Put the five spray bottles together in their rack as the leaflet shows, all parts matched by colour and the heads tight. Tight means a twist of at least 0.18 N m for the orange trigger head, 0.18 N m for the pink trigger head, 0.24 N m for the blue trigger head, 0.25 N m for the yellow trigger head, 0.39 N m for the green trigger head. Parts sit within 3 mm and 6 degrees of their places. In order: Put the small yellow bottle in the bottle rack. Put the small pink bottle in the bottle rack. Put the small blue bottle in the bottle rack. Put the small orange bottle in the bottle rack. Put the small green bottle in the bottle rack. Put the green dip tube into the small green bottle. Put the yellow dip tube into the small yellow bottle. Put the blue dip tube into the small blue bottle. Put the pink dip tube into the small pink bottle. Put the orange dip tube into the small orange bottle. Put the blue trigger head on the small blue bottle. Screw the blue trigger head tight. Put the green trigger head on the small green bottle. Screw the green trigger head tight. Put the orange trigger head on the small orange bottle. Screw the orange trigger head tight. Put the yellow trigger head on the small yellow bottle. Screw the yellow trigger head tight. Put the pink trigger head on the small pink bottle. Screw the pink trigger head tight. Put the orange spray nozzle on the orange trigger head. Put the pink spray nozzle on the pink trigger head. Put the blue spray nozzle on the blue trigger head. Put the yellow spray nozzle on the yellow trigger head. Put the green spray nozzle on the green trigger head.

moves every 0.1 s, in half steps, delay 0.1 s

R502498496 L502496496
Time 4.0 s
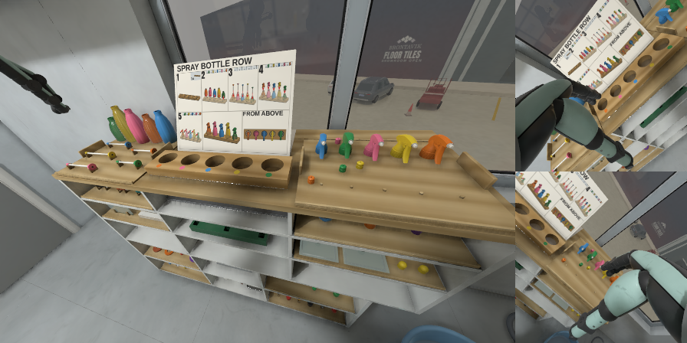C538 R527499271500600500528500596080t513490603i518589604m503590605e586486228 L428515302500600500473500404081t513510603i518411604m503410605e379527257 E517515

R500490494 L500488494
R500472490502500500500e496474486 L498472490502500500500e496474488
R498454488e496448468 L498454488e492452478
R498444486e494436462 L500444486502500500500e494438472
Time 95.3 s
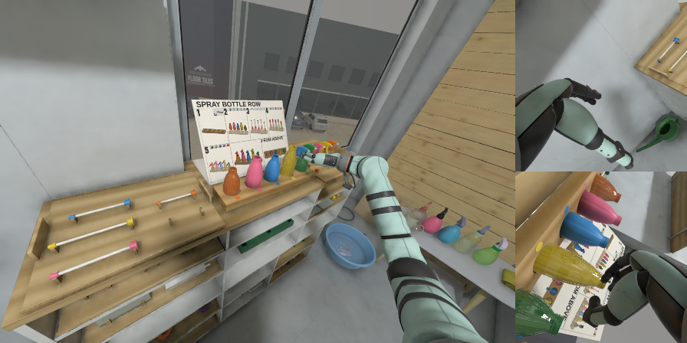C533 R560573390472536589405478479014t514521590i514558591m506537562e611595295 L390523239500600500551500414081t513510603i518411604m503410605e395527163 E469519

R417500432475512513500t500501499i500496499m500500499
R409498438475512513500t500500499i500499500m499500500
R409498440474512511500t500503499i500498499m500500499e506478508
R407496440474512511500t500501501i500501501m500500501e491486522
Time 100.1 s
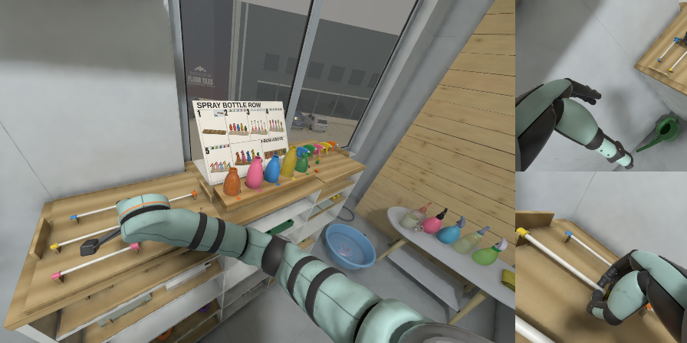C533 R434603324466594507442474578000t515529590i515546592m505536561e531598310 L390523239500600500551500414081t513510603i518411604m503410605e396527163 E469519

Rt500501500
Rt500501499i501496498m500500501
Ri501494498m500500498
R502500500t500502498
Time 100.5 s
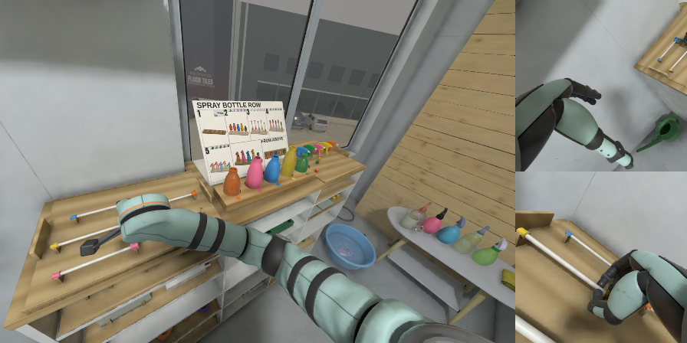C533 R434603324466594507442474578000t515530590i516546592m505537560e531598310 L390523239500600500551500414081t513510603i518411604m503410605e396527163 E469519

R502490500m500500498
R504476498i500497499m500500497e496486508
R510456498502498500500i500498499
R520444499506498498500m500500499
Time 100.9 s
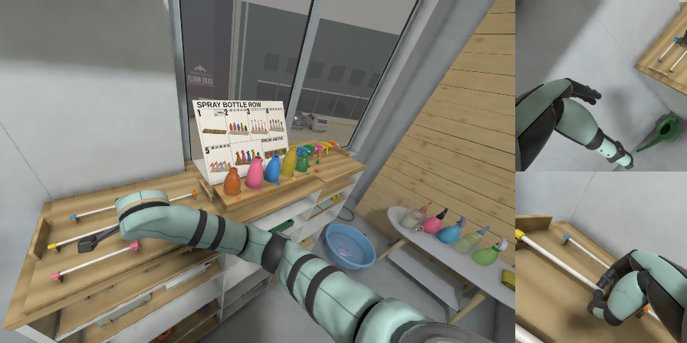C533 R434600323466594507442474578000t514530590i516545592m505537557e531596311 L391523239500600500551500414081t513510603i518411604m503410605e396527163 E469519

R542444498512494495500
R566450499520490491500t501502500
R584452506526486489500
R593456516527484487500
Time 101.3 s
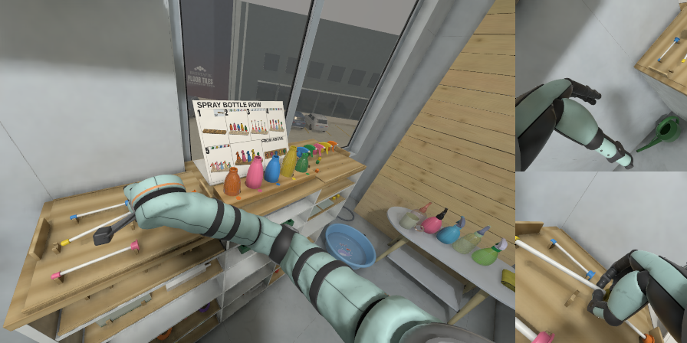C533 R445588324470594516437467570000t515530590i516545592m505537557e535593315 L391523239500600500551500414081t513510603i518411604m503410605e396527163 E469519

R593456528527484485500
R590456540529486485500t500504499i500497499e587466526
R588454546529484485500i501497498
R586454548529484485500m500500499
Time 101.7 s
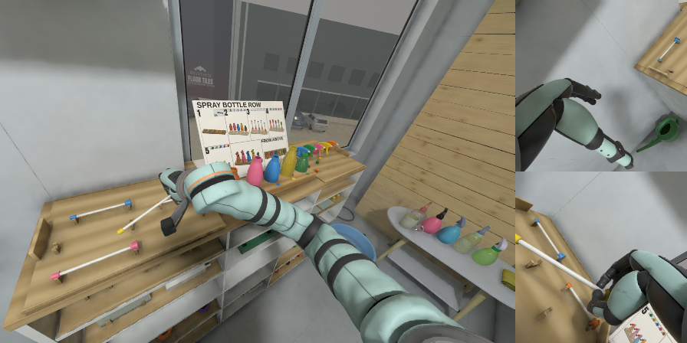C533 R465579333475591534426459554000t515530591i516545592m505537557e552588321 L390523239500600500551500414081t513510603i518411604m503410605e395527163 E469519

R586454550529484487500t501503498
R586454552529484487500i500497499
R584454550527486487500
R584456548527486487500
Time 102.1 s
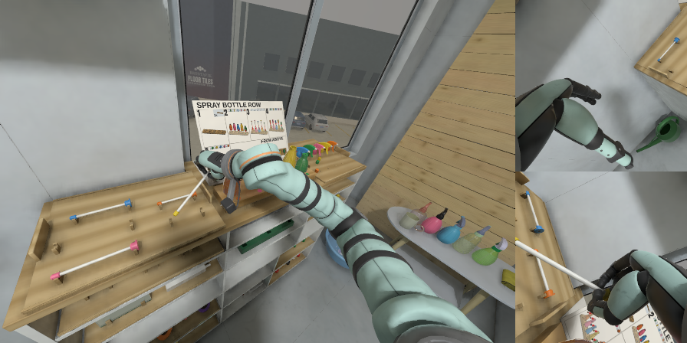C533 R483569346478583552416457534000t515531590i516545592m505537556e573580323 L390523239500600500551500414081t513510603i518411604m503410605e395527163 E469519

R584456550529484487500i501496498
R584456550529484487500e575480471
R586456550529484487500e567482467
R584456550529484487500e559482467
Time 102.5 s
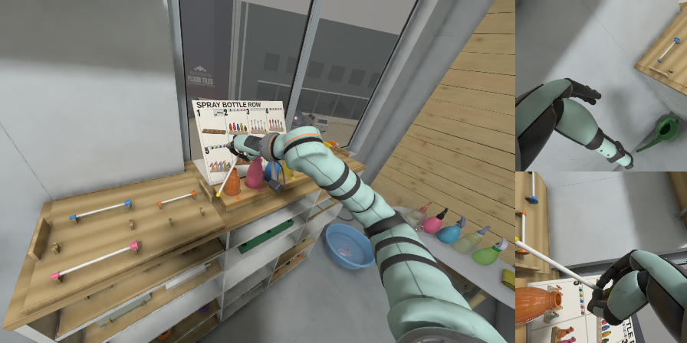C533 R501559359477571566410459513000t515531590i516545592m506537556e592574318 L390523239500600500551500414081t513510603i518411604m503410605e395527163 E469519

R584454550531486487500e551484468
R584456550531486487500e539490472
R584456550529484485500e527496479
R584456552529484485500e513502487
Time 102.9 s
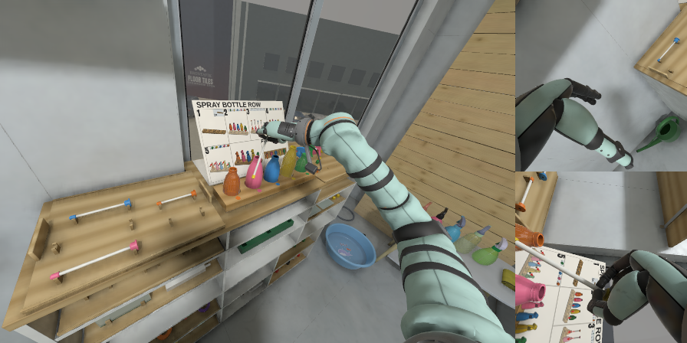C533 R519549372474556579406466493000t515530590i516545592m506537556e605570311 L390523239500600500551500414081t513510603i518411604m503410605e395527163 E469519

R582456552531486487500e500510498
R581458556531486487500
R573460565531484485500
R563460571529486485500
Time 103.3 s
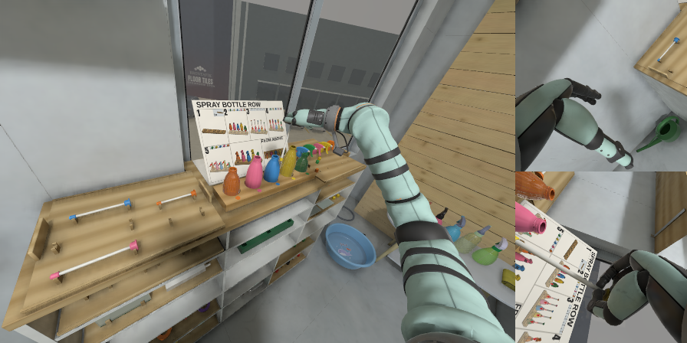C533 R536539386468539586406479475000t515531590i516545592m506537556e606571310 L390523239500600500551500414081t513510603i518411604m503410605e395527163 E469519

R551468572525488487500
R539478564522490489500
R524490545516494493500
R513500523508498496500
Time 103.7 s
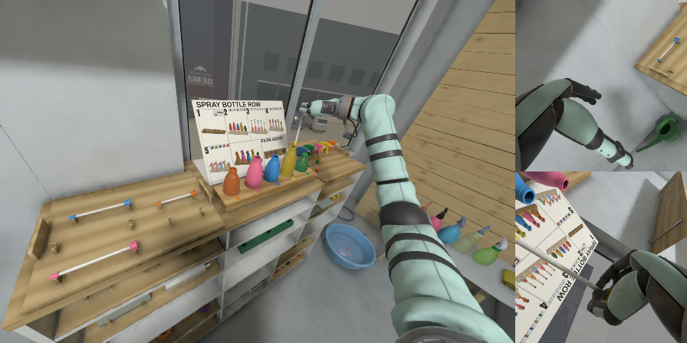C533 R546533402462525589408491463000t515531590i516545592m506537556e597567317 L390523239500600500551500414081t513510603i518411604m503410605e395527162 E469519

R504500510
Ri500497498
Rt500502499
R500498496m500500501
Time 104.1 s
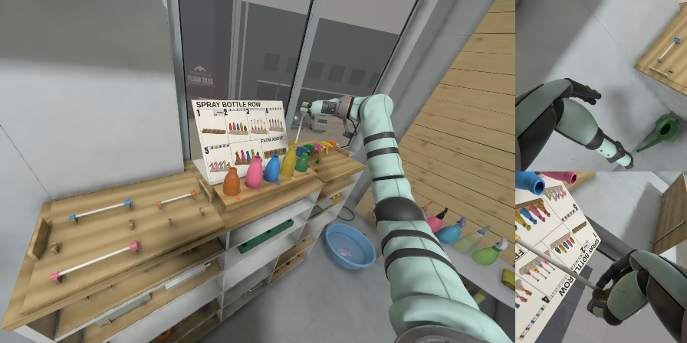C533 R547533404462524589408493462000t515530590i516545592m506537556e594566319 L390523239500600500551500414081t513510603i518411604m503410605e395527163 E469519

hold
Rt501503499
R498500496502500500500
R498504494502500502500
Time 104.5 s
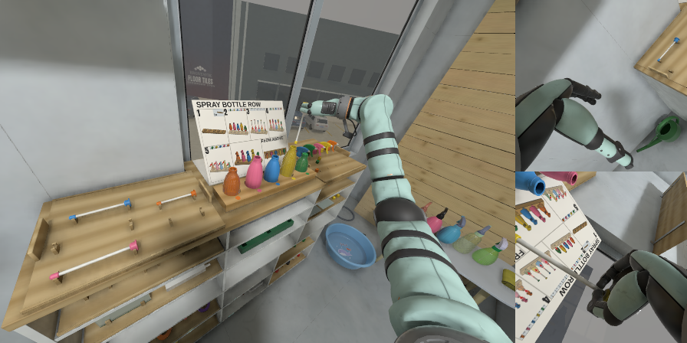C533 R547534404462523590407493463000t515530590i516545592m506537557e595566318 L390523239500600500551500414081t513510603i518411604m503410605e395527163 E469519

R498514492
R498524492500500502500
R498538494
R500552496
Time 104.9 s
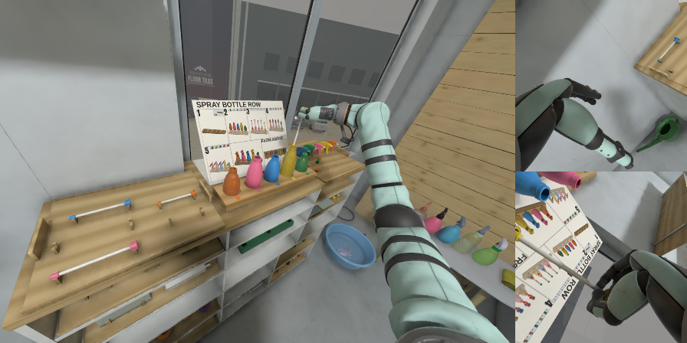C533 R547540403462523590408492463000t515530590i516545592m506537557e596572317 L390523239500600500551500414081t513510603i518411604m503410605e395527163 E469519

R502564498
R500574496
R500572496
R502564496
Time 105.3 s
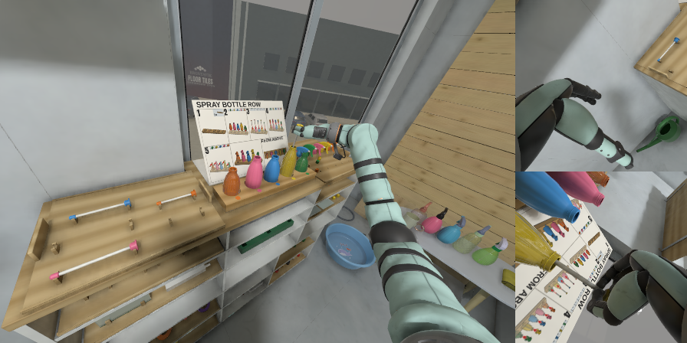C533 R547556403462523590408492463000t515530590i516545592m506537557e597583313 L390523239500600500551500414081t513510603i518411604m503410605e395527163 E469519

R502546496
R502530494
R500518496
R500508496t500502500i500498499
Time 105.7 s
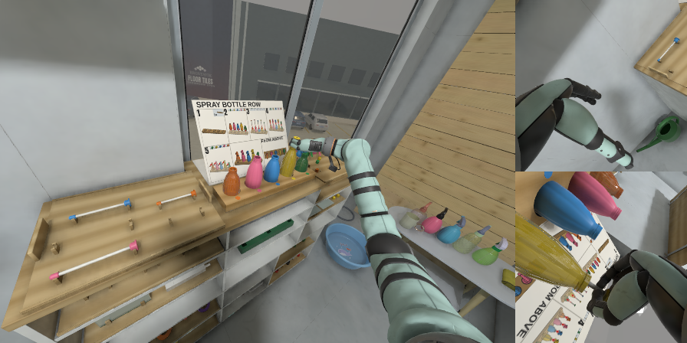C533 R547564403462523590408492463000t515530590i516545592m506537557e596588311 L390523239500600500551500414081t513510603i518411604m503410605e395527163 E469519

R500502496t500501500i500499500
Rt500499500i500501500
Ri500501500
Rt500498499i500502499
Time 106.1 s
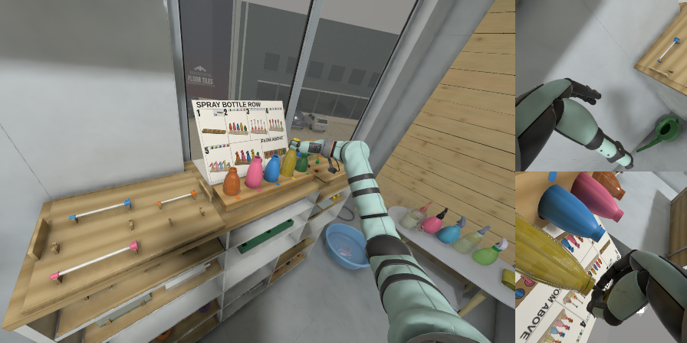C533 R547565402462523590408492463000t515529591i516546593m506537557e597589310 L390523239500600500551500414081t513510603i518411604m503410605e395527163 E469519

Rt500497500i500503500
Rt500494500i499507500m500500501
Rt499490501i498512499m500499503
Rt499491500i498511499m500500504
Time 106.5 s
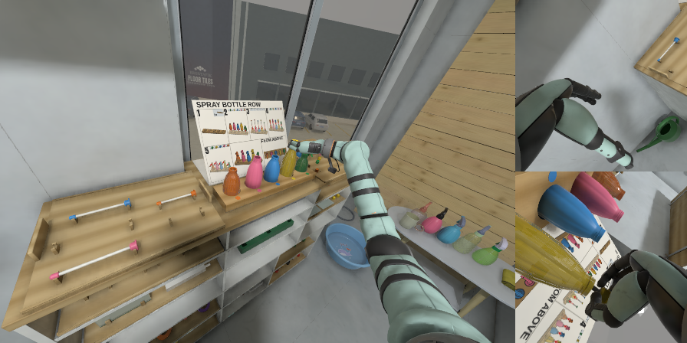C533 R547565402462523590408492463006t515525590i515551592m506537557e597589310 L390523239500600500551500414081t513510603i518411604m503410605e395527163 E469519

Rt499495500m500500504
hold
Ri500501500
hold
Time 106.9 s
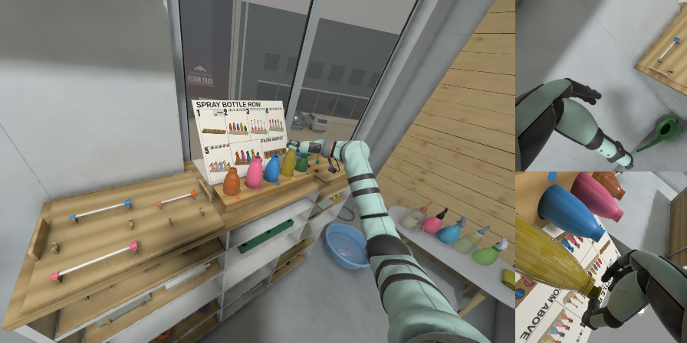C533 R547565402462523590408492463017t514518591i514560591m506536562e597589310 L390523239500600500551500414081t513510603i518411604m503410605e395527163 E469519

hold
R500496504
R500494508
R500494510
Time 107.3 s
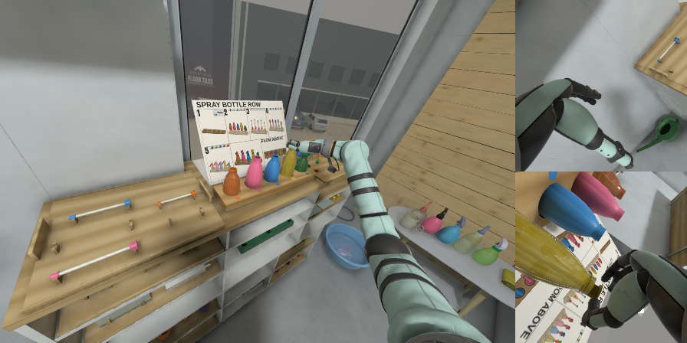C533 R547565404462523590408492462017t514518591i514560591m506536562e596588311 L390523239500600500551500414081t513510603i518411604m503410605e395527163 E469519

R502494508
R502494504
hold
hold
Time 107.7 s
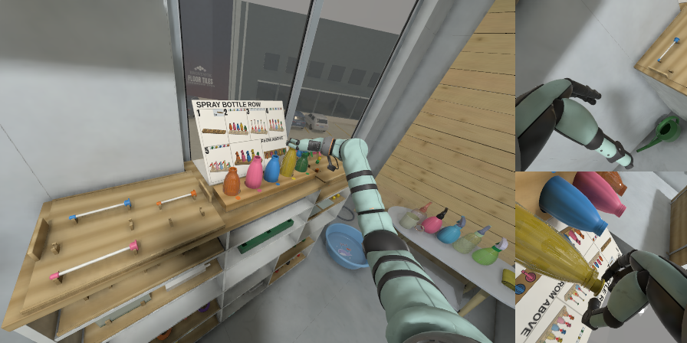C533 R547564405462523590408492463017t514518591i514560591m506536562e595587312 L390523239500600500551500414081t513510603i518411604m503410605e395527163 E469519

Rt500503500i500497500
Rt501505500i501495500
hold
hold
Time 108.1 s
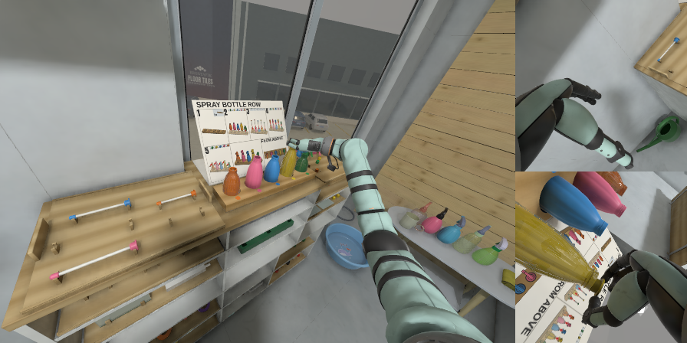C533 R547564405462523590408492463013t514521591i514557592m506536562e595587312 L390523239500600500551500414081t513510603i518411604m503410605e395527163 E469519

Rt500499500
Rt500499499i500498499m500500499
Rm500500498
R502496494t500502499i500497499m500500497
R504496492
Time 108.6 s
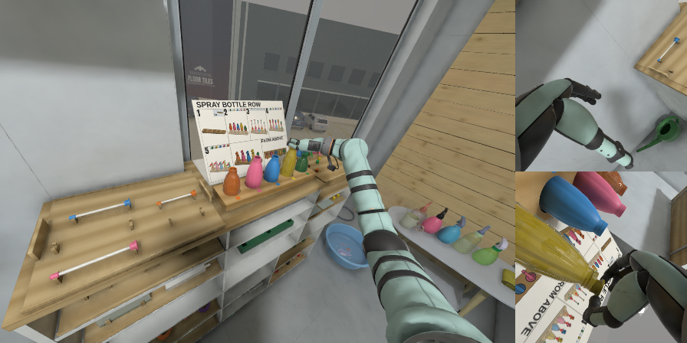C533 R547564405462523590408492463012t514521590i515555591m506536560e595587312 L390523239500600500551500414081t513510603i518411604m503410605e395527163 E469519

R504498494m500500498
R502502496t500501500
Rt500500499i500499500m500500501
Rt500499500i500500499m500500501
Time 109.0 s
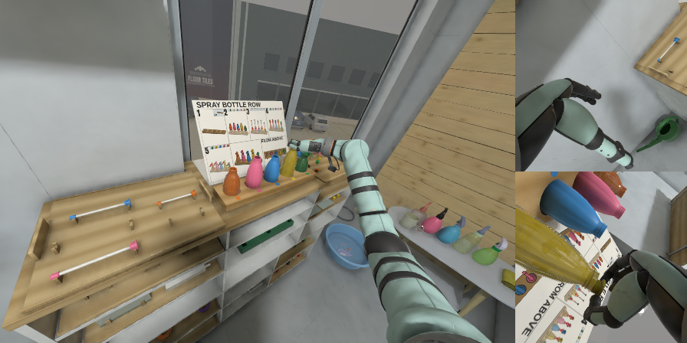C533 R547565404462523590408492463011t514522590i514555592m506536558e595588312 L390523239500600500551500414081t513510603i518411604m503410605e395527163 E469519

Rt500498500i500501500
Rt500497500i500502499
Rt500497500i500502500
Ri500503500
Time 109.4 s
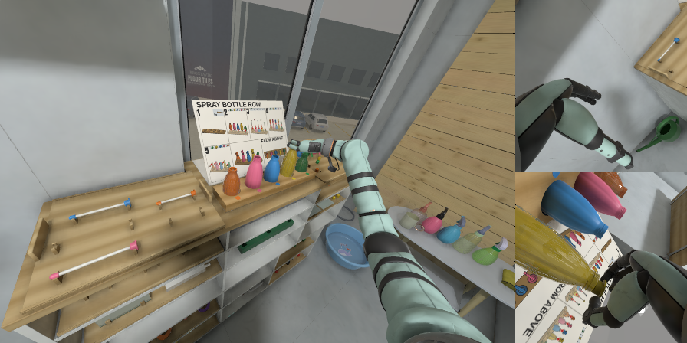C533 R547565404462523590408492463015t514519590i514557591m506536559e595588312 L390523239500600500551500414081t513510603i518411604m503410605e395527163 E469519

Rm500500502
hold
Ri499501500m500500502
Rm500500502
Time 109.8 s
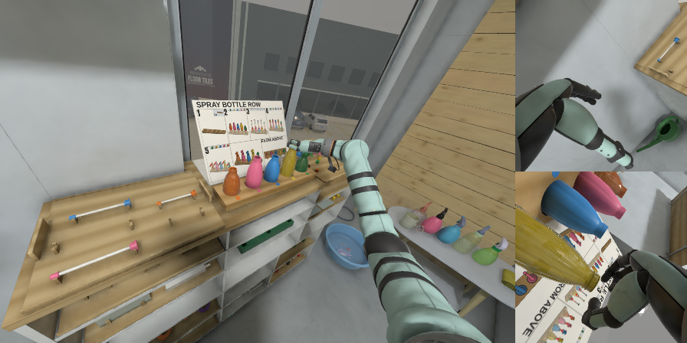C533 R547565404462523590408492463017t514518590i514559591m506536561e595588312 L390523239500600500551500414081t513510603i518411604m503410605e395527163 E469519

hold
hold
hold
R500494496t500499500i500502500
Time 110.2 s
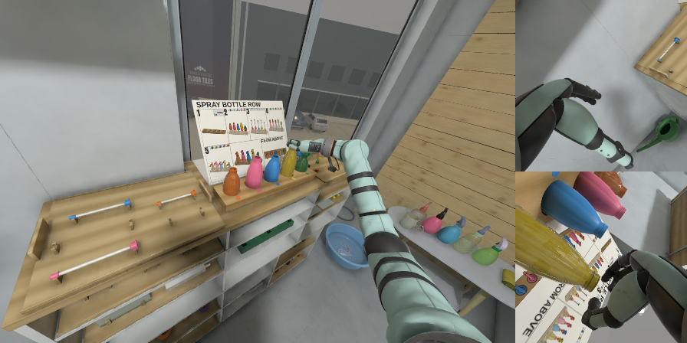C533 R547565404462523590408492463017t514518590i514560591m505536562e595588312 L390523239500600500551500414081t513510603i518411604m503410605e395527163 E469519

R500488494
R500480490t500503500i500497500
R483478481494504502500t500501500i500498500
R463482472488508507500t500503500i500497500m500500498
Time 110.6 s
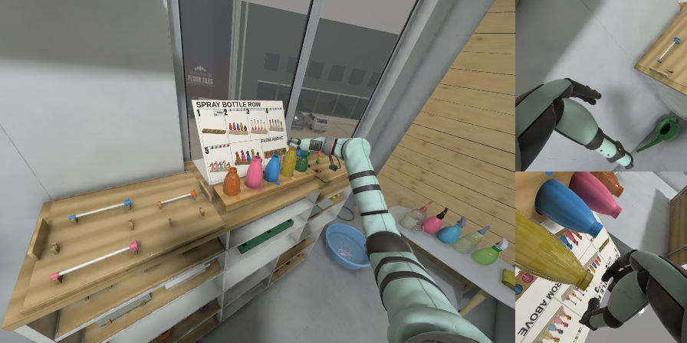C533 R547563403462523590407492463016t514519590i514560591m505536562e596587311 L390523239500600500551500414081t513510603i518411604m503410605e395527163 E469519

R436496463480510509500t500503500i500498500m499500500
R414508456474512511500t500501500m500500499
R404508454473516513500m500500501
R402502454473516513500i500499500
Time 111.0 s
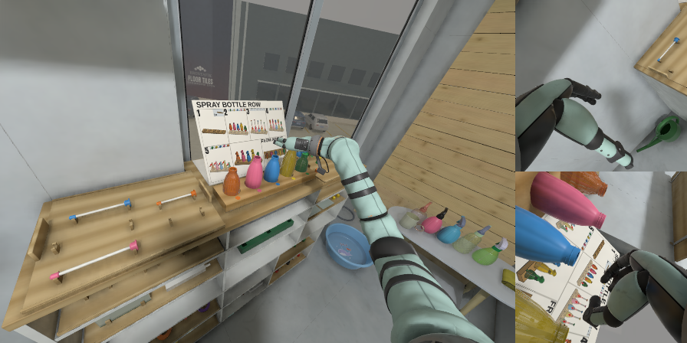C533 R532563394469536588405480475013t514521590i514557591m505536562e599588310 L390523239500600500551500414081t513510603i518411604m503410605e395527163 E469519

R400500452473514513500t500502499i500497499m500500499e475492521
R400498452471516515500t501500500i500499500m500501500e457500528
R402496452471516515500t500503500i500498500m500500499e443502533
R402496452471516513500t500500501i500501501m500500501e430504535
